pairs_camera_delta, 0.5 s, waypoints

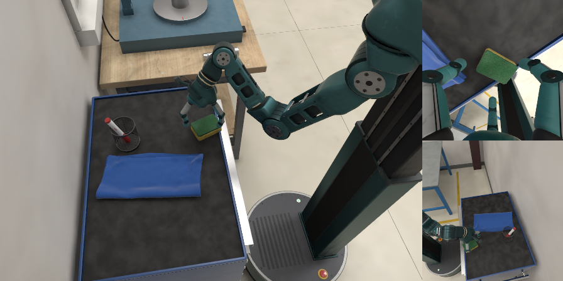R -27 -81 1079, 0 57 82, 88 -39 27, 108, tips 0 -62 153, 54 31 153, -54 31 153. Camera 927, 0 -57 -82

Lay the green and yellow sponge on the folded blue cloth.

position x=-2 y=+30 z=+43 rotation rx=+0.0 ry=-0.3 rz=-0.4 grip=-18 thumb thumb_x=+0 thumb_y=+7 thumb_z=+0 index index_x=-7 index_y=-4 index_z=+0 middle middle_x=+7 middle_y=-4 middle_z=+0
